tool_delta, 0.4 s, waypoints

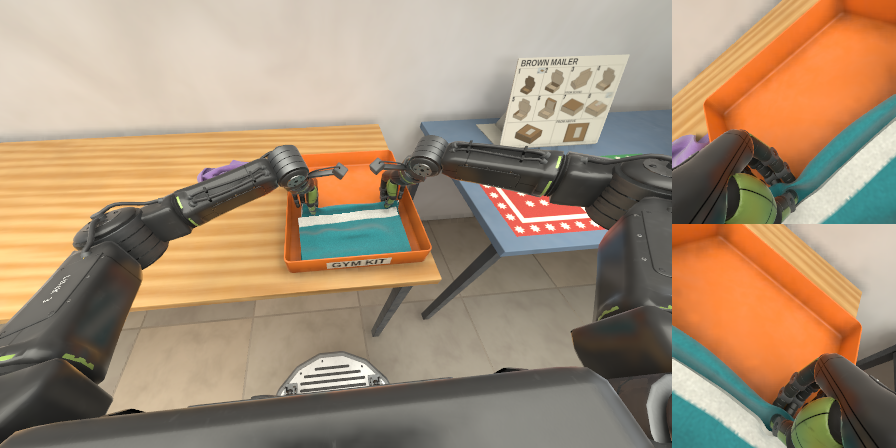R 149 484 455, -4 98 -17, -17 16 97, 3, tips 16 41 122, 20 59 126, 4 59 125, -13 54 122, -28 56 109. L -66 484 429, 6 99 -16, 0 -16 -99, 2, tips 17 -42 122, 21 -60 126, 4 -58 125, -12 -53 122, -28 -55 109. Base. Head -5 52. Camera 526, 0 79 61, 100 0 0

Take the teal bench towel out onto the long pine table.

R504488451494500496497t500513495i500488496m500495498r500498500l500499500 L504510450508500498498t500487495i499513496m500505498r500501500l500501500 B500500500
